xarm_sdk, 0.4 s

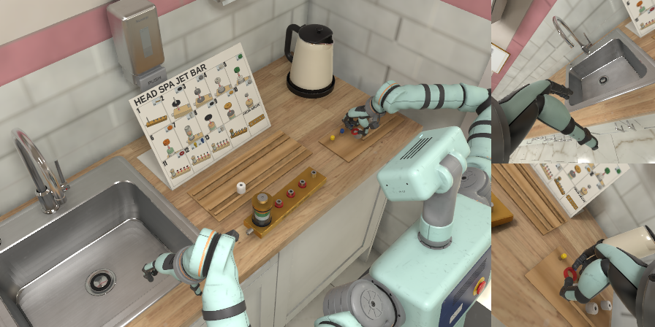R 485 -295 87, -7 -4 -100, 100 5 -8, 10, tips 14 23 90, 14 55 92, 5 37 59. L 356 478 272, 0 1 -100, -91 -42 -1, 81, tips 13 10 103, 18 -89 104, 3 -90 105. Base. Camera -89 690 1118, 50 -46 -73, -68 -73 -1
right.set_servo_cartesian([485.1, -295.5, 87.2, -175.7, 2.3, 93.2])
right.set_gripper_position(108)
right.move_thumb(14.2, 22.8, 90.1)
right.move_index(14.5, 54.7, 91.7)
right.move_middle(5.3, 36.5, 58.7)
left.set_servo_cartesian([355.9, 477.7, 272.4, -179.6, 0.3, -65.2])
left.set_gripper_position(850)
left.move_thumb(12.7, 10.3, 103.3)
left.move_index(17.8, -89.0, 104.3)
left.move_middle(3.4, -89.5, 105.2)
base.move(0.0, 0.0, 0.0)

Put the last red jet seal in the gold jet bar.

right.set_servo_cartesian([486.1, -211.9, 88.1, -183.9, -0.5, 108.6])
right.set_gripper_position(83)
right.move_thumb(14.1, 23.3, 89.8)
right.move_index(14.5, 52.3, 90.9)
right.move_middle(5.3, 36.5, 58.6)
left.set_servo_cartesian([356.0, 477.6, 272.4, -179.6, 0.2, -65.2])
base.move(0.1, 0.0, 0.0)
